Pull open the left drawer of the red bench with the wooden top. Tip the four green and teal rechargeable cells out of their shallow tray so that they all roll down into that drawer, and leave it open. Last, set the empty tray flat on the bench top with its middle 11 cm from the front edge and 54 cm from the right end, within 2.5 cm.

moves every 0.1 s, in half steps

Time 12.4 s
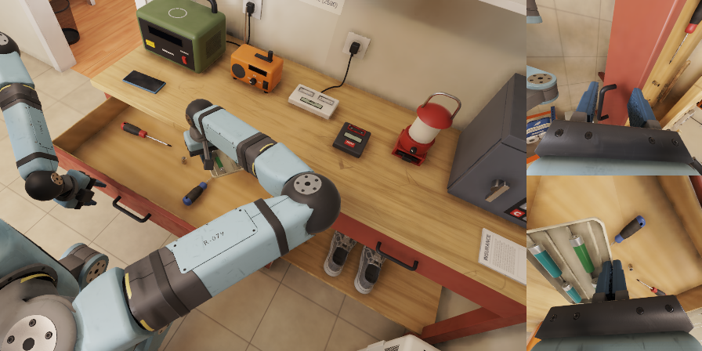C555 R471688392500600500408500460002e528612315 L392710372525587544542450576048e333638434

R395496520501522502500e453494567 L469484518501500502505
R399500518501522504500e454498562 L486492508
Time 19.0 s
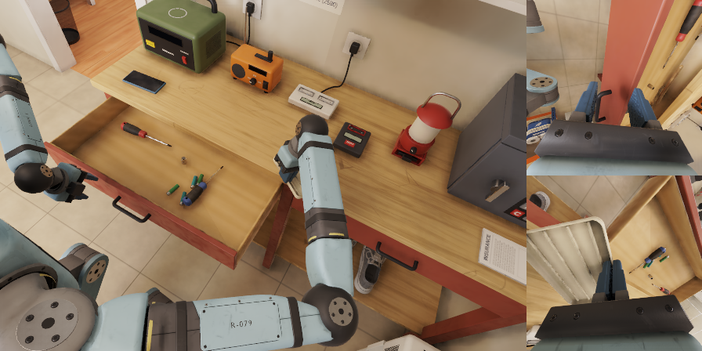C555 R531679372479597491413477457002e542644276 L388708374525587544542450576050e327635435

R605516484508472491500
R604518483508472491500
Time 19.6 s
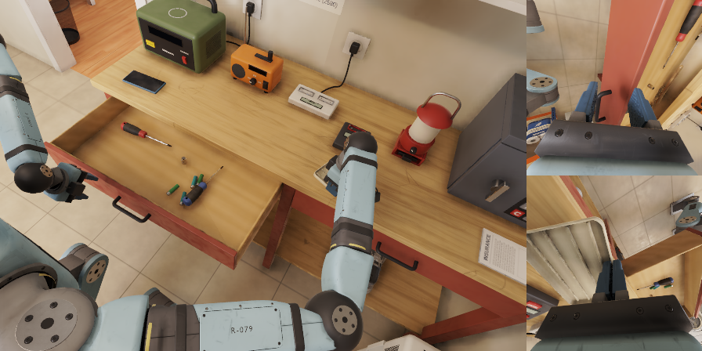C555 R569685365491599495430490429002e543643273 L388708374525587544542450576050e327635435

R605518484507472492500
R605516484507474492500
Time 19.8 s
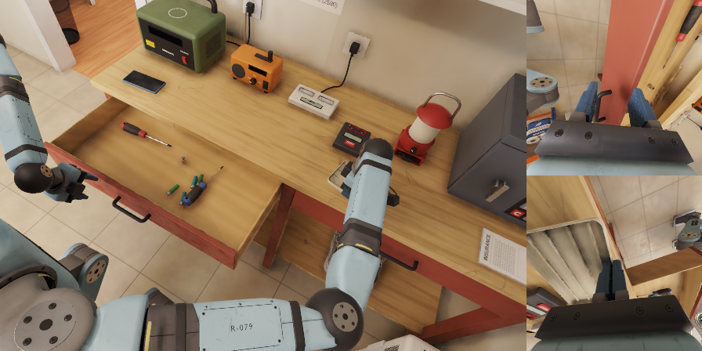C555 R581687363494600496438493422002e543642274 L388708374525587544542450576050e327635435

R602520487506476491500
R594526490506480491500
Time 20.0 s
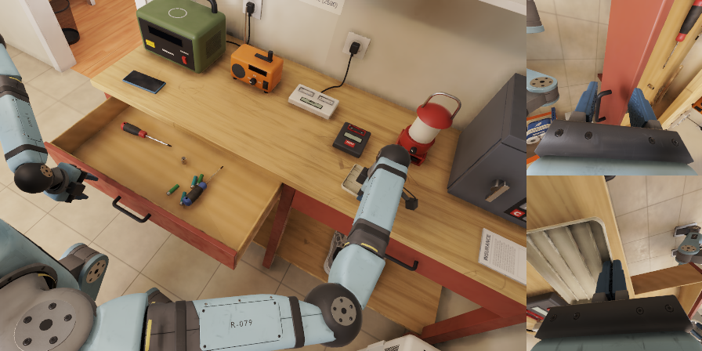C555 R592688362497600498445497416002e542642277 L388708374525587544542450576050e327635435

R578536492504488495500
R564542493503494498500
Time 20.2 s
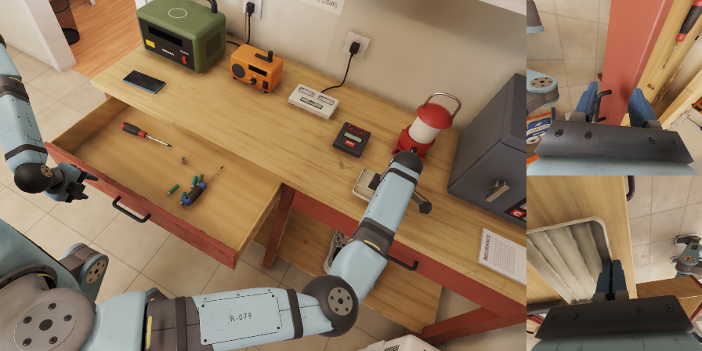C555 R601692360499600499449498414002e542643281 L388708374525587544542450576050e327635435

R543540498
R523532501
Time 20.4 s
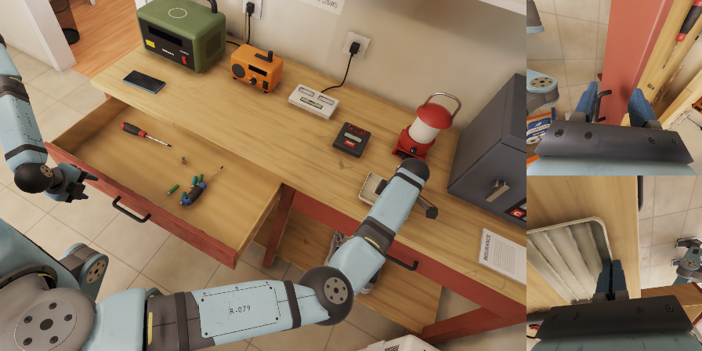C555 R607696359499600500450499413002e541644285 L388708374524587544542450576050e327635435

R507522502
R501514502
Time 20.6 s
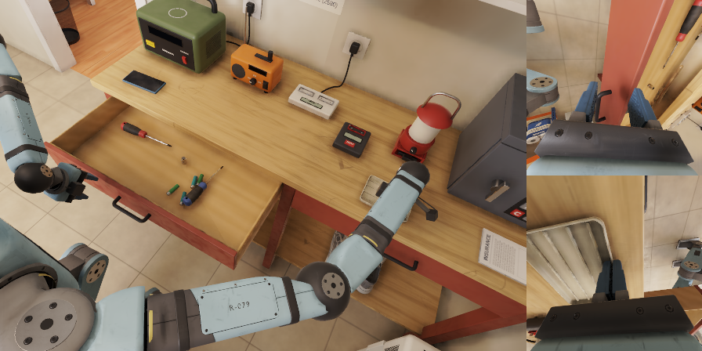C555 R608699360500600500450500413002e540645286 L388708374525587544542450576050e327635435

hold
hold
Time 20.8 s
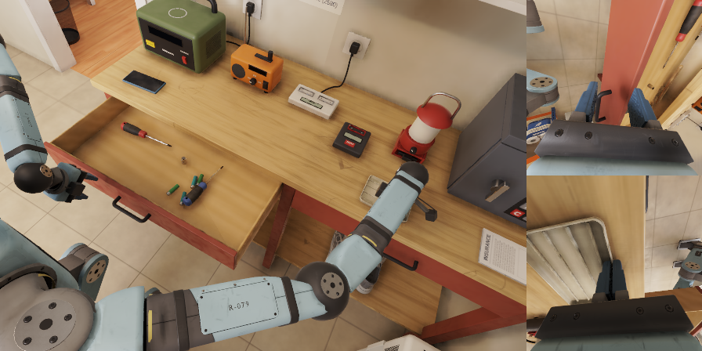C555 R608699360500600500450500413002e540646287 L388708374525586544542450576050e327635435

R500506500500500500514
R500506500500500500509
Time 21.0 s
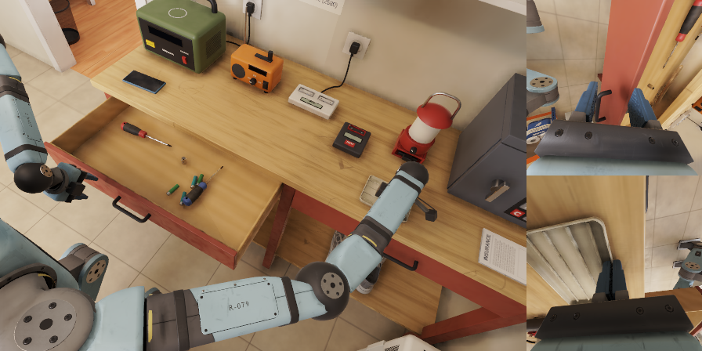C555 R608699360500600500450500413003e540646286 L388708374525587544542450576050e327635435

hold
hold
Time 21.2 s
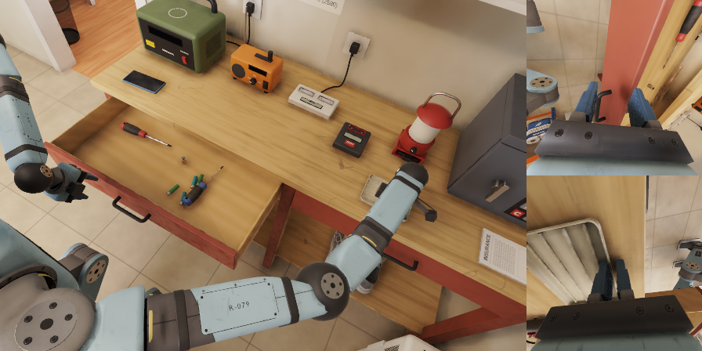C555 R608700360500600500450500413011e540646286 L388708374525587544542450576050e327635435

R498500501500500500503
R498492501
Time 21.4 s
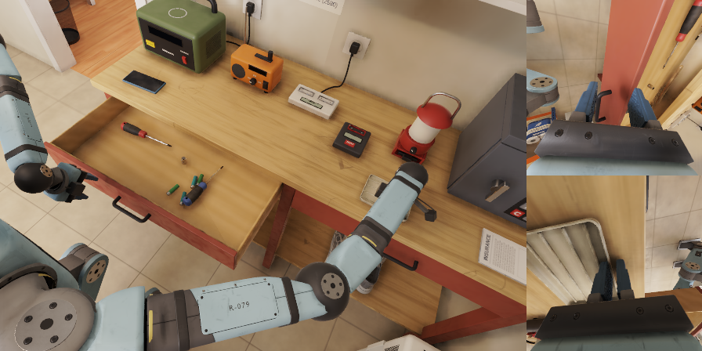C555 R608700360500600500450500413011e540646286 L388708374524587544542450576050e327635435

R499478498500500500530
R496456491
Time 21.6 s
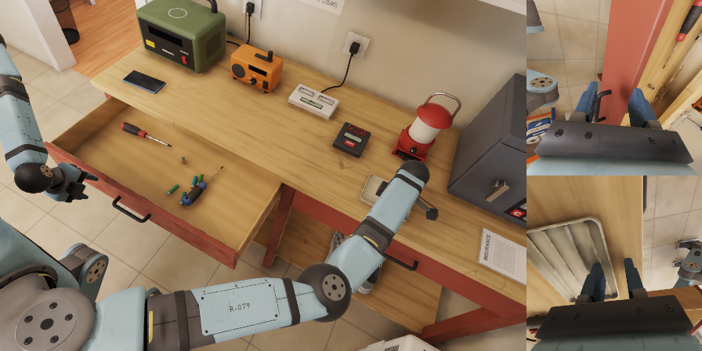C555 R607696359500600500450500413041e540645286 L388708374524587544542450576050e327635435

R490436480500500500528
R482422466
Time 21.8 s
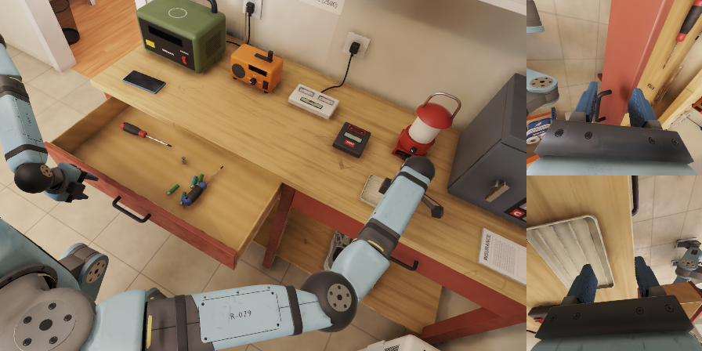C555 R606689357500600500450500413060e542643281 L388708374525587544542450576050e327635435

R478420459
R481436464
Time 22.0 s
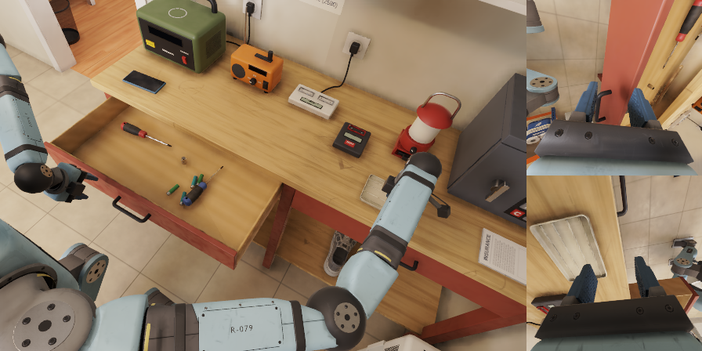C555 R604680352501600500450500413060e543640274 L388708374525587544542450576050e327635435

R488458477
R493482490
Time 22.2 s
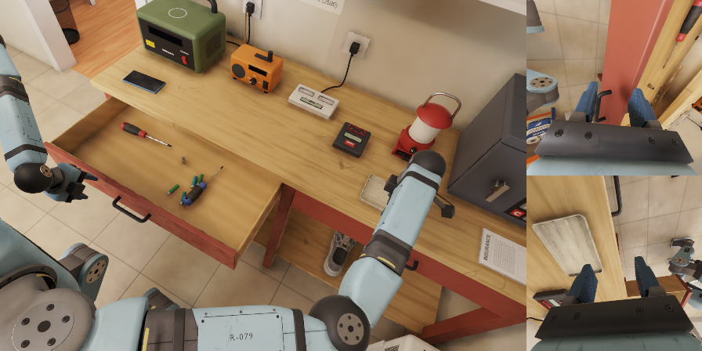C555 R602676350501600500450500413060e544638270 L388708374525587544542450576050e327635435

R498496497
hold
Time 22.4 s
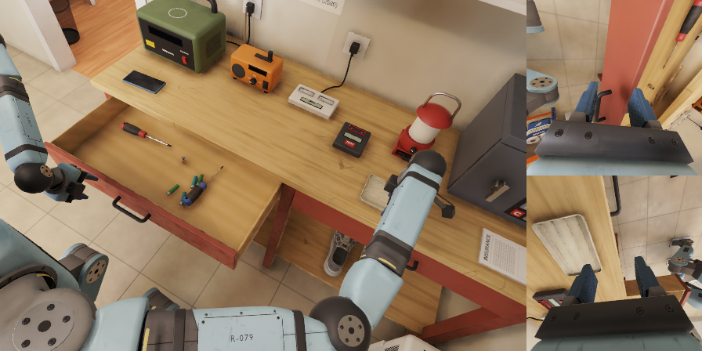C555 R602676350500600500450500413060e544638269 L388708374525587544542450576050e327635435

hold
hold
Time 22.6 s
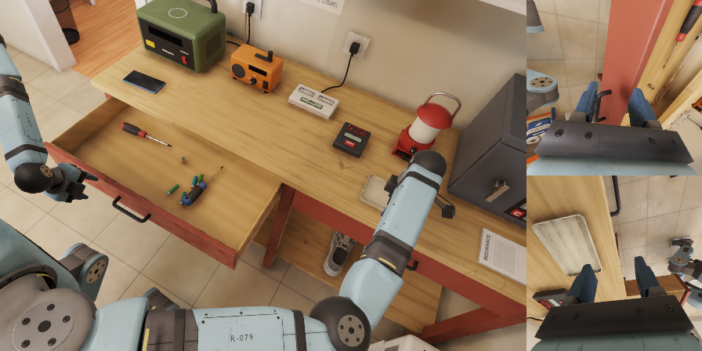C555 R602676350500600500450500413060e544638269 L388708374525587544542450576050e327635435

hold
hold
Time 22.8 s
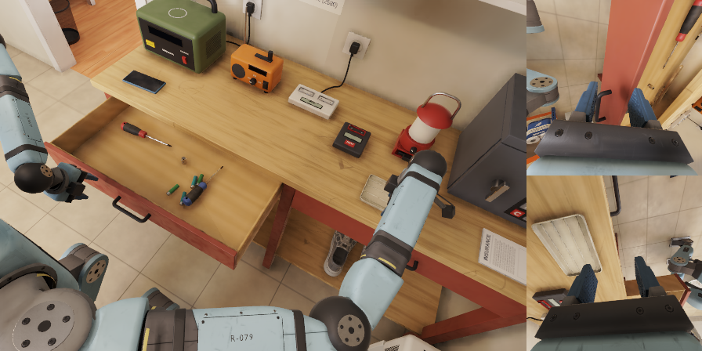C555 R602676350500600500450500413060e544638269 L388708374525587544542450576050e327635435

hold
hold
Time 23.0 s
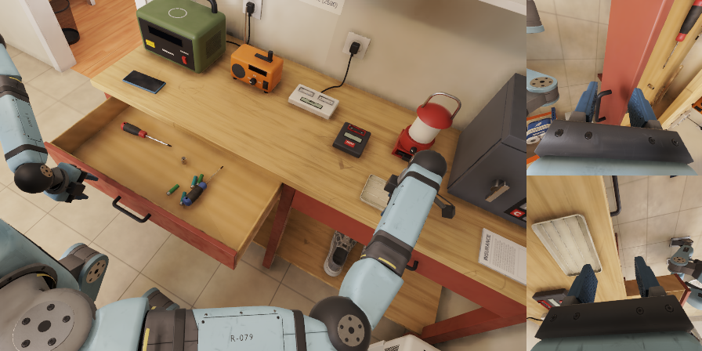C555 R602676350500600500450500413060e544638269 L388708374525587544542450576050e327635435

hold
hold
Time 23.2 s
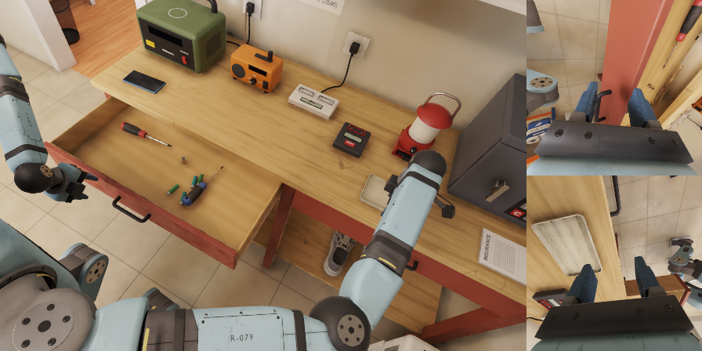C555 R602676350500600500450500413060e544638269 L388708374525587544542450576050e327635435

done
